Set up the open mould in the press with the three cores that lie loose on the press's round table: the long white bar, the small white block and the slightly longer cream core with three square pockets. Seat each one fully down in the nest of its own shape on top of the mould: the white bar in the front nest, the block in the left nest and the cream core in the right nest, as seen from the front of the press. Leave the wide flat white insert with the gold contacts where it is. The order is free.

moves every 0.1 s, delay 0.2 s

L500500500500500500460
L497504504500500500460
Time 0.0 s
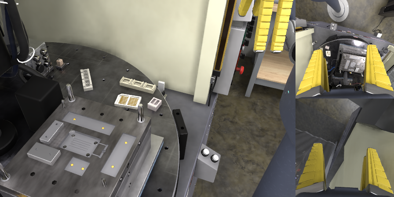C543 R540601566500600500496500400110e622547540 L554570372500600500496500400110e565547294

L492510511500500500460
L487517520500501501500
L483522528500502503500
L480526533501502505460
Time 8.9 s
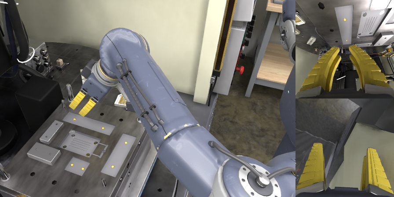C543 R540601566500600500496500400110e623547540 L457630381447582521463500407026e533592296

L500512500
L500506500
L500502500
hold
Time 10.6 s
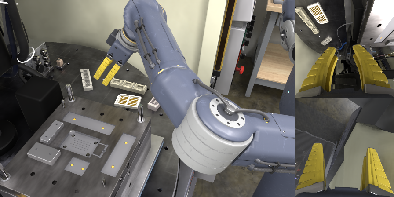C543 R540601566500600500496500400110e622546540 L472629417452585519464500407048e526586321

L519505550499500497500e498500547
L516510549499500497500e498506548
L513521547499500497500
L510529544499500498500
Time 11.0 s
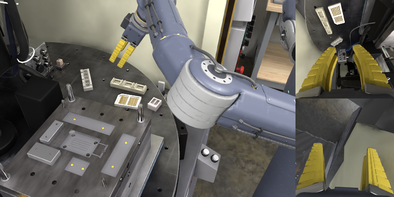C543 R540601566500600500496500400110e622546540 L480630439455588517465500406048e525583342

L505537537499500498500
L501543530500500498500
L497547520500500498500
L494547512500500498500e494534513
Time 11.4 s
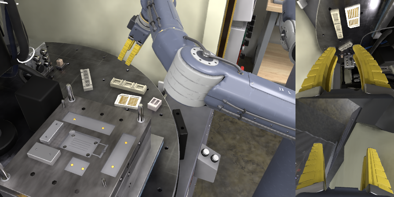C543 R540601566500600500495500400110e622546540 L484644457458590515465499406048e524590362

L493540507e495531508
L494533504
L496523503
L497515502
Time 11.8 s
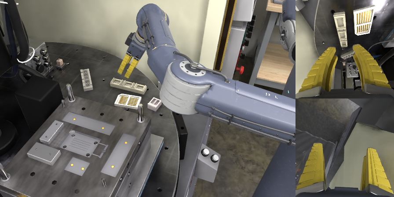C543 R540601566500600500496500400110e622546540 L481663462461591515465500406048e522603369

L498507500
hold
hold
hold
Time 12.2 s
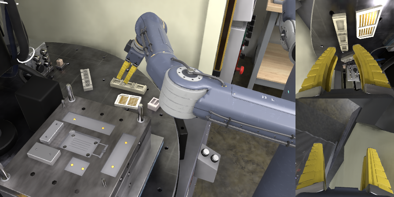C543 R540601566500600500496500400110e622547540 L480669463461591515465500406048e522608370

L499508502
L497516503
L496521504
L495521503
